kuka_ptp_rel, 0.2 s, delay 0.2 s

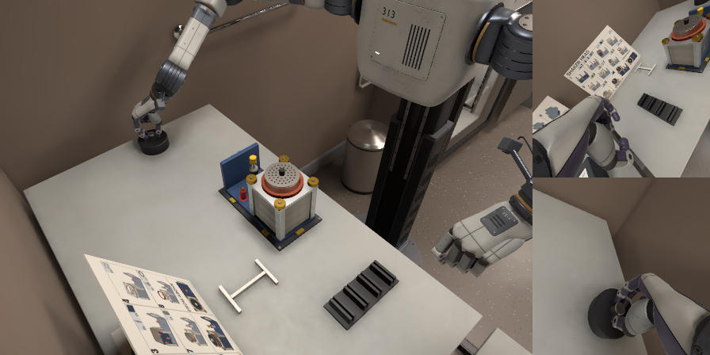R joints 89 69 -122 84 48 -45 87, 556 -553 929, 0 0 -100, 73 -68 0, 18, tips 15 29 124, 24 62 125, 6 62 125, -10 40 66, -21 39 59. L joints 81 94 -84 125 86 -50 4, 433 354 1098, 0 0 -100, -88 48 0, 20, tips 17 -23 106, 17 -72 108, 6 -44 74, -10 -40 66, -22 -39 59. Torso joints 811. Base. Camera 907 404 1678, -46 -53 -71, -73 68 -3

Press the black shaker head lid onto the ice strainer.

R: PTP_REL {A1 1.27, A2 0.97, A3 0.61, A4 1.16, A5 0.72, A6 -1.39, A7 -1.50}
R: GRIP(2.4)
R: SET_thumb({thumb_x 0.1, thumb_y -1.1, thumb_z 0.4})
R: SET_ring({ring_x 0.1, ring_y -0.1, ring_z -2.7})
R: SET_little({little_x 0.3, little_y 0.5, little_z -1.7})
L: PTP_REL {A1 0.00, A2 0.19, A3 -0.01, A4 0.07, A5 0.10, A6 0.08, A7 -0.14}
L: GRIP(19.8)
